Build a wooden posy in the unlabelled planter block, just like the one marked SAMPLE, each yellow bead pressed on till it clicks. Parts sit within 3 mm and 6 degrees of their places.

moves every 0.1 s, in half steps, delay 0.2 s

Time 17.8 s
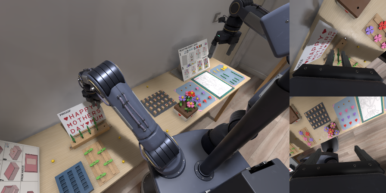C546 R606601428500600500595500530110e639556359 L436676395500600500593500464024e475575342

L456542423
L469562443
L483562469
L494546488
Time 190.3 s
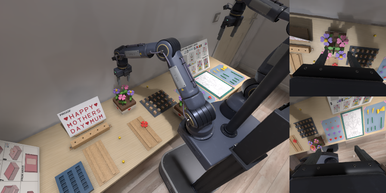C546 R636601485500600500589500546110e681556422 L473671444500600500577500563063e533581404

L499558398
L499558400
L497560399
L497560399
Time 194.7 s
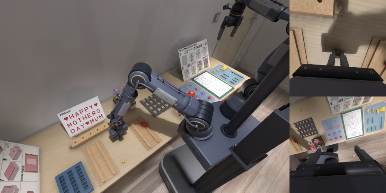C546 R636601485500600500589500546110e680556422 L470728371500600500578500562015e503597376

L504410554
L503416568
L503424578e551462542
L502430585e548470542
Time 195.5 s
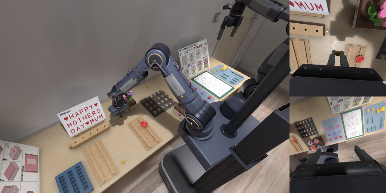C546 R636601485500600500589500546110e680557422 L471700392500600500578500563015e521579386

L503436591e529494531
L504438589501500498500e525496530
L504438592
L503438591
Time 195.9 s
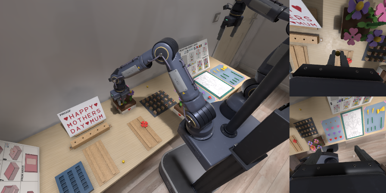C546 R636601485500600500589500546110e680556422 L471685414500600500578500563015e528576393

L503438591
L503440594
L503460594
L504488599
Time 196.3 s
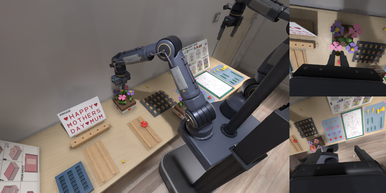C546 R636601485500600500589500546110e681556422 L472674430500600500578500563015e532577399

L503526584
L502560552
L500570523
L501558506
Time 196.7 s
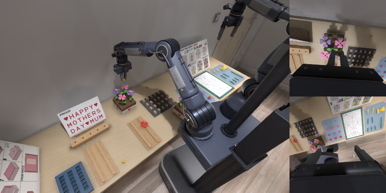C546 R636601485500600500589500546110e681556422 L472669452500600500578500563015e532585408

L501534498
L501516498
L501506498
hold
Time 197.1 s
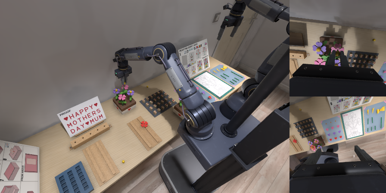C546 R636601485500600500589500546110e681556422 L472681455500600500578500563015e530591412

hold
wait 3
L502500497
L504504495
L504508495
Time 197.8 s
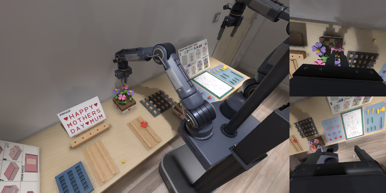C546 R636601485500600500589500546110e681556422 L472682455500600500578500563015e530591412

L505510496
L504510495
L504510495
L502510497
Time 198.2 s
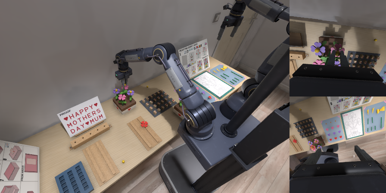C546 R636601485500600500589500546110e681556422 L473684455500600500578500563015e530591412

L502510497
L501510498
L501510498
L501510498
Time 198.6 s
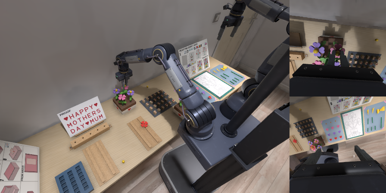C546 R636601485500600500589500546110e681556422 L473686454500600500578500563015e529592412

L501508498
L501508498
L501508498
L500506497
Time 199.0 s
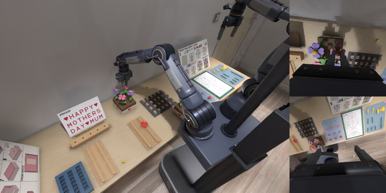C546 R636601485500600500589500546110e681556422 L473688455500600500578500563015e529593413

L501500496
L501498496
hold
hold
L501498498500500500515
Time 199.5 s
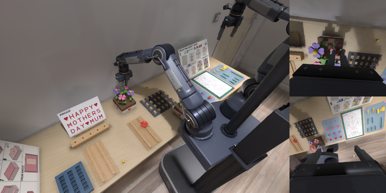C546 R636601485500600500589500546110e680556422 L473688454500600500578500563015e529593413

hold
hold
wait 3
L501488498
L501468498e511490499
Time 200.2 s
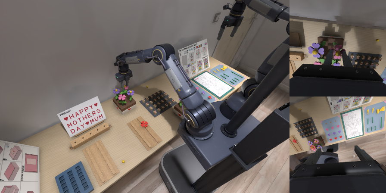C546 R636601485500600500589500546110e681556422 L473688455500600500578500563030e529593413

L513454513505500504500
L537458537509500507500
L557482557511500509500
L565514566508500509500
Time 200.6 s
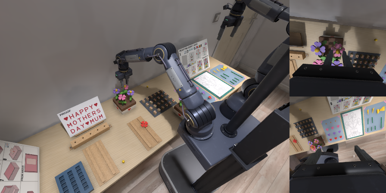C546 R636601485500600500589500546110e681556422 L474683455499600501578500563030e531590412

L567540567507500508500
L565550566508500506500
L565554566509500505500
L567556564508500506500
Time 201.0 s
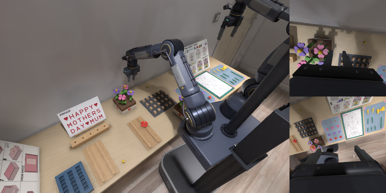C546 R636601485500600500589500546110e681556422 L486684468493599507578500563030e540588416

L565554563508500506500
L565552563508500506500
L564554565506500505500
L562556563506500505500e545554543
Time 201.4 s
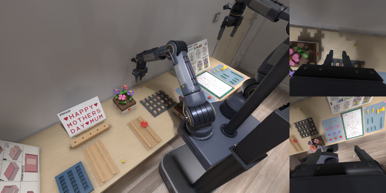C546 R636601485500600500589500546110e681556422 L499695482489599513578500563030e547593424

L560556559506500505500
L554554552508500506500
L539548538508500506500
L521540522506500505500
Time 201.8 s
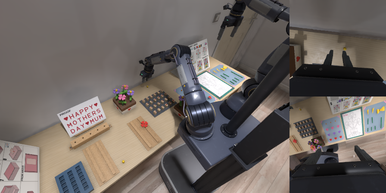C546 R637601485500600500589500546110e681557422 L512707495486598517578500563030e556603433

L507528508
L502514501503500500500
L500506497
hold
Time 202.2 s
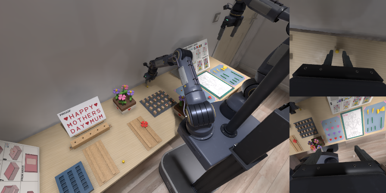C546 R637601485500600500589500546110e681557422 L518716501483596520578501563030e560611436

hold
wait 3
L498498499
hold
hold
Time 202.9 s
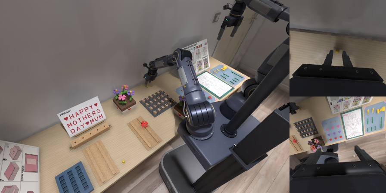C546 R637601485500600500589500546110e681557422 L518717501483596521578500563030e560611436

hold
hold
hold
L500498497
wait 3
L500512497502500501500
L499526494502502501500
L499538494
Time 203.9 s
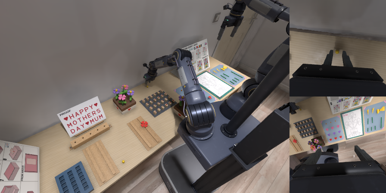C546 R637601485500600500589500546110e681557422 L517717501483596521578500563030e560611436

L500536497
L500530497
L500524497
L500514497
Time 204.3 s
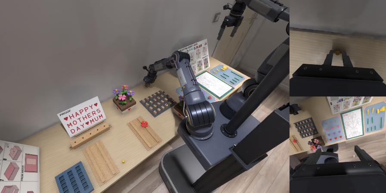C546 R637601485500600500589500546110e681557422 L517723500483596522578500562030e559615437

L501508498
hold
hold
hold
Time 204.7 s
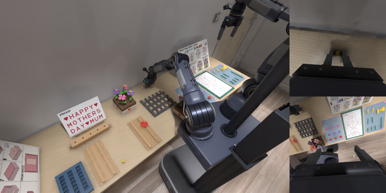C546 R637601485500600500589500546110e681557422 L517727500483596522578500562030e558618438

L500498497500500500470
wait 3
L500498500
hold
hold
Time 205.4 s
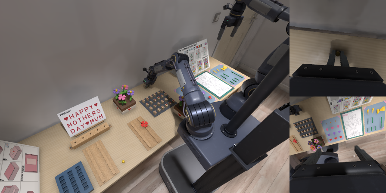C546 R637601485500600500589500546110e681557422 L517727500483596522578500562015e558618438

hold
L498486493
L493466487
L481444470
L465430445
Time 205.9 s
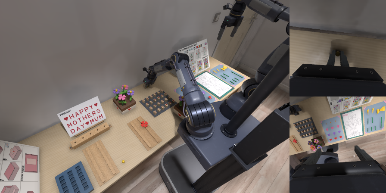C546 R637601485500600500589500546110e681557422 L517727500483596521578500562015e558617438

L452422428
L447422421
L447426421
L447426418
